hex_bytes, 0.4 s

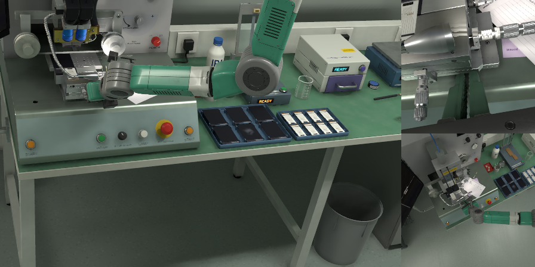R -156 930 1480, -30 70 65, 91 0 42, 5. Camera 951, 8 56 82, 99 -14 0

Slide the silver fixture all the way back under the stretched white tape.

8A88138AC800800800EE4
